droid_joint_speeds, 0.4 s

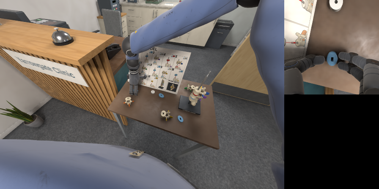R joints 115 -13 -115 102 -55 18 5, 553 296 8, 0 0 -100, -94 -33 0, 36, tips 0 -30 159, 15 28 160, -15 28 160. Torso joints 524. Base. Camera 125 32 574, 57 27 -78, 43 -90 0

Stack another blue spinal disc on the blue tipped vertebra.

[-0.01, 0.00, 0.00, 0.00, 0.00, -0.01, 0.00, 0.77, 0.000, 0.000, 0.000, 0.000, 0.000, 0.000, 0.000, 0.000, 0.000, 0.000, 0.000, 0.000, 0.000]
